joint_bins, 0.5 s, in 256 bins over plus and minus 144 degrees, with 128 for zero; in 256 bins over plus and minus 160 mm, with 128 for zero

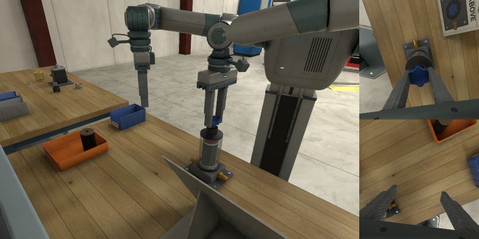R joints 117 75 -114 109 -83 89 83, 505 -500 253, 0 0 -100, -78 -63 0, 102. L joints 106 -15 -105 79 -71 75 156, 502 -233 223, 0 0 -100, 92 -39 0, 40. Torso joints 709. Base. Camera 1091 -75 536, -80 -38 -46, -44 90 2

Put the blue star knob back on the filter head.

128 128 128 128 128 128 128 203 125 129 132 128 124 132 76 61 128 128 128 128
